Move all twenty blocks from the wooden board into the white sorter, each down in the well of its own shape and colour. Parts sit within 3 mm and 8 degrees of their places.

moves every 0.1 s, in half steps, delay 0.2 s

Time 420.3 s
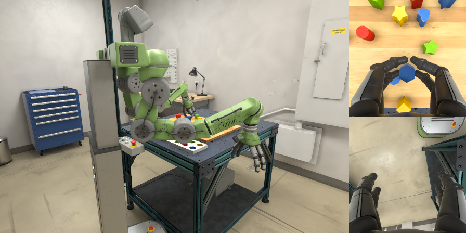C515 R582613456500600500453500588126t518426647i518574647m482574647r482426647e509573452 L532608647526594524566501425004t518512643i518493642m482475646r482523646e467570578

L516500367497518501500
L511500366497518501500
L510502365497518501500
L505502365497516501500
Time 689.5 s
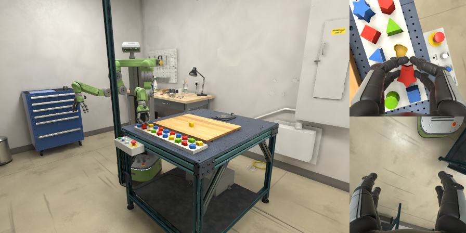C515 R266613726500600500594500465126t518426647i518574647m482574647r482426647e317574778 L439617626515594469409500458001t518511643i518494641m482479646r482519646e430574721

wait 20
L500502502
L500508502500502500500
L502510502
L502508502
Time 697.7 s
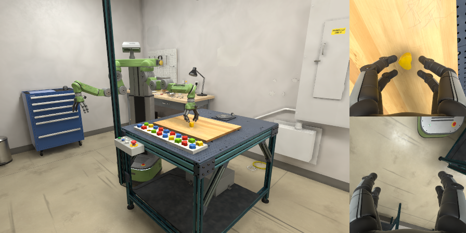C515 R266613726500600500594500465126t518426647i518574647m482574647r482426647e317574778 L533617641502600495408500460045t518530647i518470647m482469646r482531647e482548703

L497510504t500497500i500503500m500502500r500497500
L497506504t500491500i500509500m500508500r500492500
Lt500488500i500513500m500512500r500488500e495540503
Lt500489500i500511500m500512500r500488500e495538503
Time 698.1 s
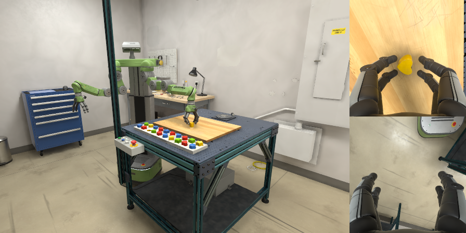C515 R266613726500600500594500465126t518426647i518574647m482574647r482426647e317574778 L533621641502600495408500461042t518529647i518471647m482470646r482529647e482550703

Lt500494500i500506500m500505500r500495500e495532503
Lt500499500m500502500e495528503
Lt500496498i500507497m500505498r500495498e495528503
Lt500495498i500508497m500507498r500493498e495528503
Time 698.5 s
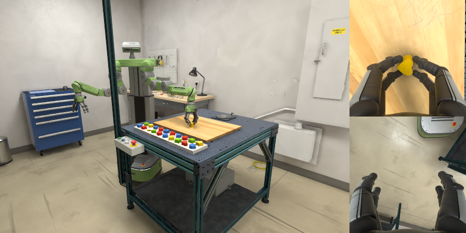C515 R266613726500600500594500465126t518426647i518574647m482574647r482426647e317574778 L533621641502600495408500461019t518517647i518482647m482481647r482518647e482551703

Lr500493498e495528503
Li500505499e495528503
Le495528503
Le495528503
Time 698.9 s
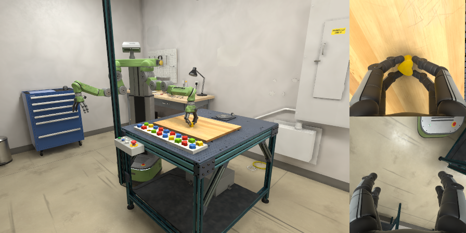C515 R266613726500600500594500465126t518426647i518574647m482574647r482426647e317574778 L533621641502600495408500461014t518515646i518485646m482483646r482517646e482551703

Le495528503
hold
L497486504
L497474504500502500500
L492460500498508500500
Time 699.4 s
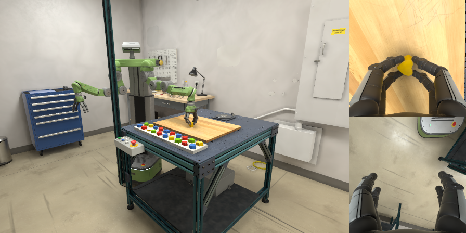C515 R266613726500600500594500465126t518426647i518574647m482574647r482426647e317574778 L533621641502600495408500461015t518515646i518485646m482483646r482517646e482551703

L480454498500518500500
L464456495500532500500
L449466492500548500500
L433482487500562500500
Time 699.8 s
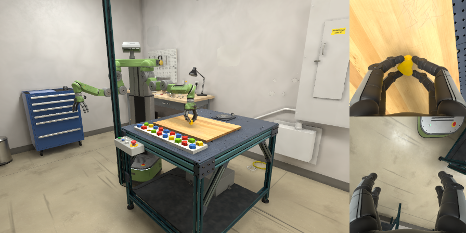C515 R266613726500600500594500465126t518426647i518574647m482574647r482426647e317574778 L530613640502600495405500469015t518515646i518485646m482483646r482517646e479549704

L424492483502572500500
L420498482502576500500
L422498482500578500500
L422500482500576502500
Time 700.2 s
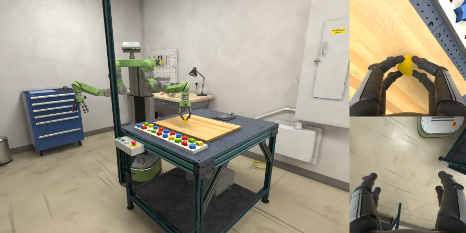C515 R266613726500600500594500465126t518426647i518574647m482574647r482426647e317574778 L518610637500600494400500509015t518515646i518485646m482483646r482517646e473552704

L420498482502576502500
L420498482502576500500
L422498482500576500500
L422498482500576502500
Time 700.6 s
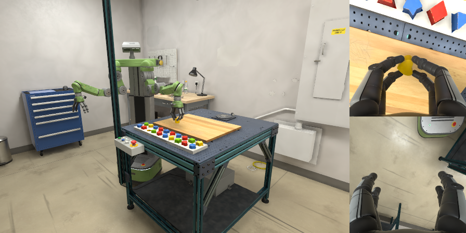C515 R266613726500600500594500465126t518426647i518574647m482574647r482426647e317574778 L501610633497600495421500561015t518515646i518485646m482483646r482516646e465555703

L420498482500576502500
L422498482500576500500
L422498482500576500500
L420502482502574500500
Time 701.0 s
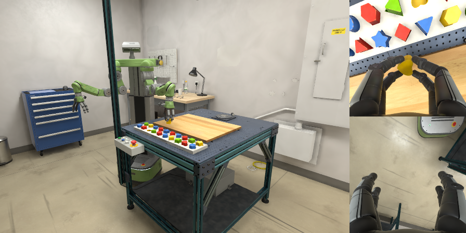C515 R266613726500600500594500465126t518426647i518574647m482574647r482426647e317574778 L483610628495600498473501596015t518515646i518485646m482483646r482516646e455559700

L422506482502574500500
L422514480500576502500
L424522483500574502500
L430528484500566500500
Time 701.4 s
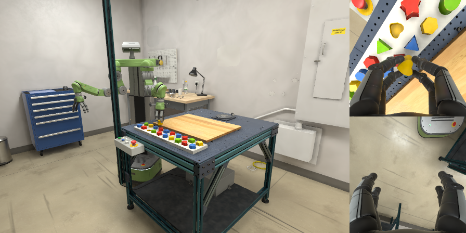C515 R266613726500600500594500465126t518426647i518574647m482574647r482426647e317574778 L466611624495600502528500596015t518515646i518485646m482483646r482516646e448560696

L442526486498556500500
L459520492498540502500
L474514497500524502500
L489506502500512500500
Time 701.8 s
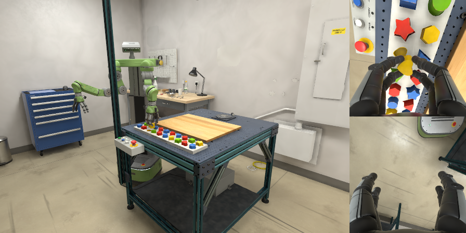C515 R266613726500600500594500465126t518426647i518574647m482574647r482426647e317574778 L453617621496600504565500576015t518515646i518485646m482483646r482516646e442563694

hold
hold
L500498502
hold
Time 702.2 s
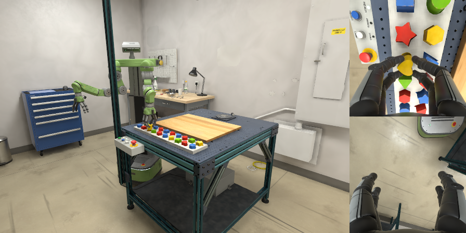C515 R266613726500600500594500465126t518426647i518574647m482574647r482426647e317574778 L450619620496600504574500567014t518515646i518485646m482483646r482516646e441564694

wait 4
L501498504
hold
hold
hold
L496500501500502500500
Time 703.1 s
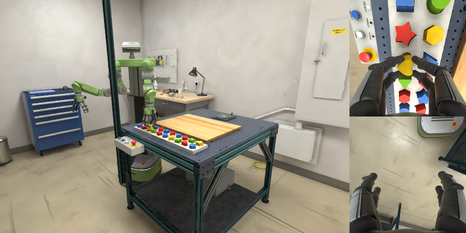C515 R266613726500600500594500465126t518426647i518574647m482574647r482426647e317574778 L450619620496600504574500568014t518515646i518485646m482483646r482516646e441564694

L491502502500506500500
L493502503
L497502504
L500506502
L500508502
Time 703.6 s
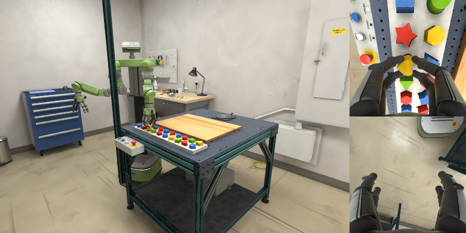C515 R266613726500600500594500465126t518426647i518574647m482574647r482426647e317574778 L449620620496600504575500566014t518515646i518485646m482483646r482516646e440565694

L500508502498500500500m500506498
L499510504
L499512504
L500512502
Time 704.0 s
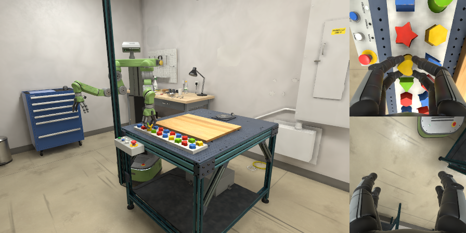C515 R266613726500600500594500465126t518426647i518574647m482574647r482426647e317574778 L449621620496600504575500566014t518515646i518485646m482483646r482516646e440566694

L500510502
L500506502
hold
hold
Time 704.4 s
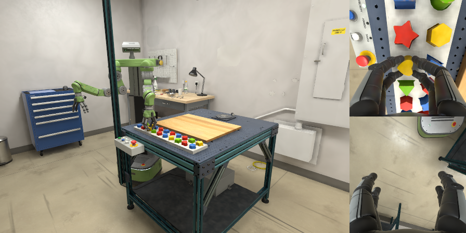C515 R266613726500600500594500465126t518426647i518574647m482574647r482426647e317574778 L449624620496600504575500566014t518515646i518485646m482483646r482516646e440568694

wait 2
Lt500499500i500502499m500503499r500497499
Lt500499500i500501500m500501500r500499500
Lt500501500i500499500m500499500r500501500
Lt500502500i500498500m500498500r500502500
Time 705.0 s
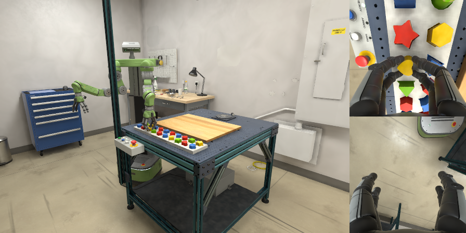C515 R266613726500600500594500465126t518426647i518574647m482574647r482426647e317574778 L449625620496600504575500566015t519516646i518485646m482483646r482517646e440568694

Lt500503500i500497500m500498500r500502500
Lt500503500i500497500m500497500r500503500
Lt500507500i500491500m500493500r500507500
Lt500507500
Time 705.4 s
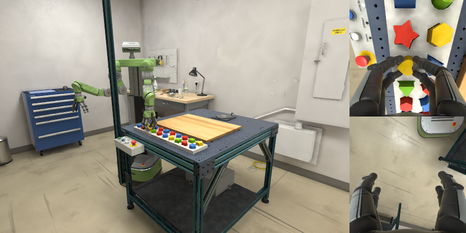C515 R266613726500600500594500465126t518426647i518574647m482574647r482426647e317574778 L449625620496600504575501566019t519518646i518483647m482481646r482519646e440568694

Lm500496500
Li500498500
L499492504r500501500
L499482504
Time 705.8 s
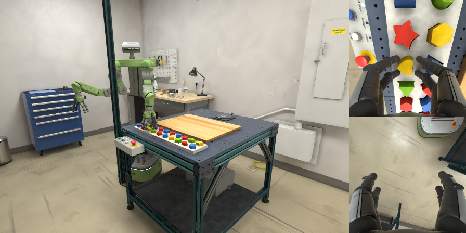C515 R266613726500600500594500465126t518426647i518574647m482574647r482426647e317574778 L449625620496600504575501566035t519526646i518474647m482474646r482525646e440568694

L502466502
L502450500
L505430495t500506500i500494500m500494500r500506500
L513412488t500511500i500489500m500488500r500512500
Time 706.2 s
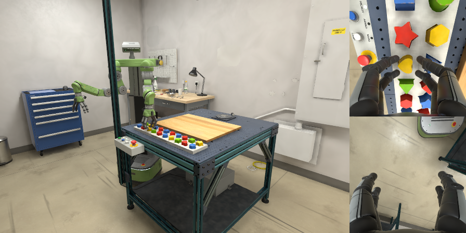C515 R266613726500600500594500465126t518426647i518574647m482574647r482426647e317574778 L449621620496600504575501566036t519526646i518474647m482474646r482526646e440566694

L520402480t500516500i500484500m500484500r500516500
L527400475t500517500i500482500m500482500r500518500
L525414476502500498500t500516500i500483500m500483500r500517500
L517440485i500488500
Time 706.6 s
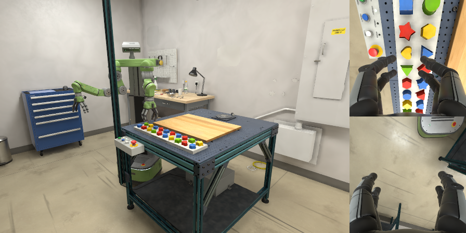C515 R266613726500600500594500465126t518426647i518574647m482574647r482426647e317574778 L452602616496600504575501566062t519540647i518462647m482461647r482539647e443548688

L509466494
L502486498498500500500
L500496502
hold
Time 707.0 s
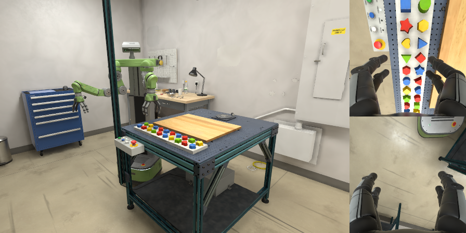C515 R266613726500600500594500465126t518426647i518574647m482574647r482426647e317574778 L456591613497600505575499566089t519552647i518447647m482448647r482552647e444539685

hold
hold
hold
hold
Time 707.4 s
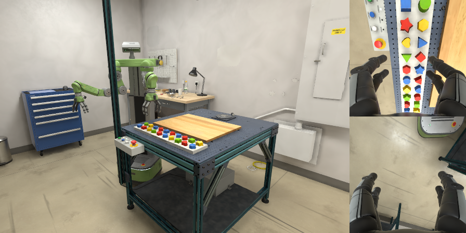C515 R266613726500600500594500465126t518426647i518574647m482574647r482426647e317574778 L456591613497600504575500566089t519552647i518447647m482448647r482553647e444539685

hold
hold
hold
hold
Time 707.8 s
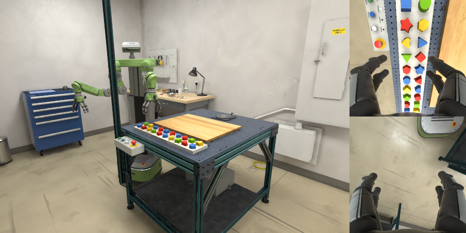C515 R266613726500600500594500465126t518426647i518574647m482574647r482426647e317574778 L456591613497600504575500566089t519552647i518447647m482448647r482553647e444540685

hold
hold
hold
hold
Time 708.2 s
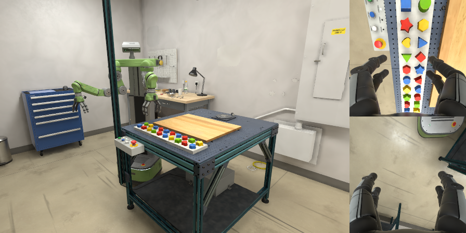C515 R266613726500600500594500465126t518426647i518574647m482574647r482426647e317574778 L456591613497600504575500566089t519552647i518447647m482448647r482553647e444540685

done
